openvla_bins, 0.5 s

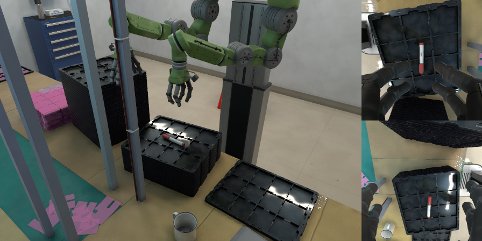R -251 -205 1236, 1 85 53, 57 -44 69, 126, tips 18 -74 147, 18 74 147, -18 74 147, -18 -74 147. L -4 -88 1154, 1 85 52, -63 41 -66, 35, tips 18 26 147, 18 -26 147, -18 -26 147, -18 26 147. Camera 909, -1 -85 -53

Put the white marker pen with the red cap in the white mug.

127 129 129 128 111 118 255 128 128 128 128 128 128 128 128 128 128 128 128 126 128 130 128 126 126 71 128 128 128 128 128 128 128 128 128 128 128 128
